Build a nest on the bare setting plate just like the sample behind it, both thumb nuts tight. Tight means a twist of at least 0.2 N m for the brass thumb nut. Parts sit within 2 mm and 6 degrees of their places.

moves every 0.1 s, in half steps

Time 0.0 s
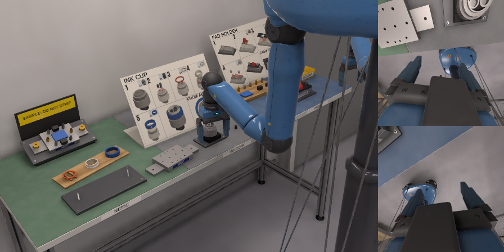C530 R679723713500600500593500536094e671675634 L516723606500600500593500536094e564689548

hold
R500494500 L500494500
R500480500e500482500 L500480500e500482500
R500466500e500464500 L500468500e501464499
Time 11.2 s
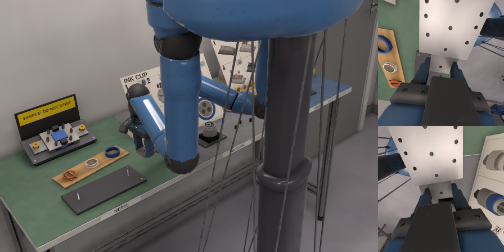C530 R486720615500600500432500573052e561682591 L451720582500600500569500427052e489682515

R420488445 L416488447500504500500
R417498442500504500500 L413498444
R419498441 L415496445499504501500
R420496442500504503500 L418494445497504503500
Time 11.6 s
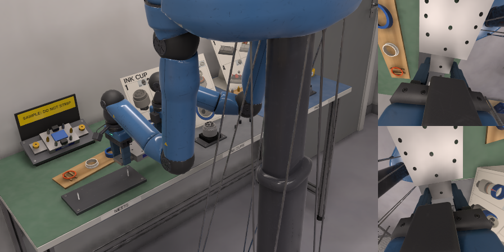C530 R468719602501600500434500575052e547680593 L431719570501600501566500425052e487681515

R423496442500504503500 L418496445
R420496442 L418496445497504503500
R419496441499504501500 L415496445
R417496442 L415498445496504502500
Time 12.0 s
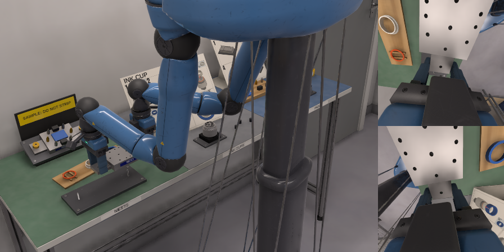C530 R451720589501600500436501577052e531676590 L413719558501600501564500423052e480681517

R419496444501504501500 L416498447
R428494449500504503500 L424496450497502503500
R441494455 L437494457497502503500
R467494473500502503500 L465494474
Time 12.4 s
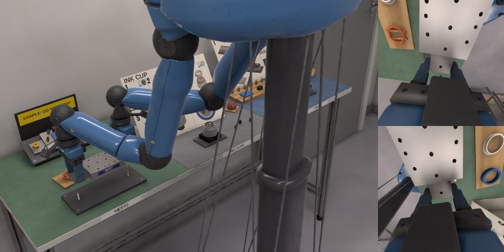C530 R437720579501600500437501578052e516668586 L398719548501600501563500422052e471679518

hold
R503494503 L503496500
hold
R503498503 L501502501
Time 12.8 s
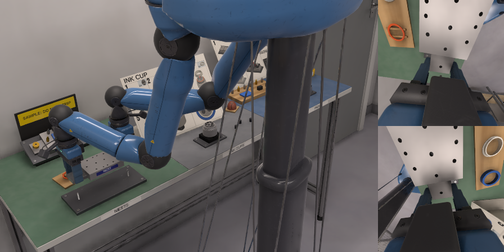C530 R435720578500600500437500578052e514667585 L397719547500600501562501422052e470679518

R501520501 L500524500496500502500
R500542503 L500548500
R502550504 L503556500
R503546503 L503552500
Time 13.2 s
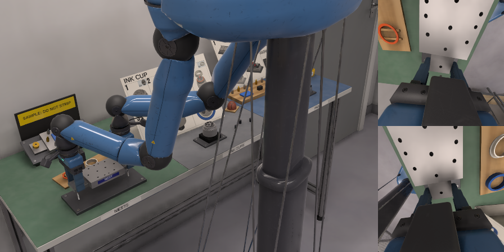C530 R435729578501600500437501578052e515667586 L397729548501600501562500422052e471679518

R503528503 L503532500
R501508501 L503510500
hold
hold
hold
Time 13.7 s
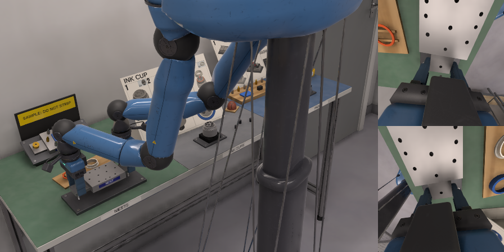C530 R435733578501600500438501578052e515667586 L397732548500600500562500422052e471679518

R500498500 L500504500
R499502501 L500508500
R499502501 L500508500
R500502500 L501506499
